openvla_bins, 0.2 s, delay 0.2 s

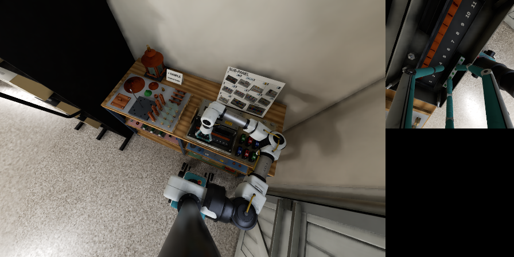R 86 64 963, -2 43 90, -39 83 -40, 38, tips 0 -24 200, 22 14 201, -23 13 200. Base. Camera 988, 0 -37 -93

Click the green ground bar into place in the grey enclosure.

127 130 125 128 128 128 60 128 128 128 129 128 127 128 128 127 128 128 128
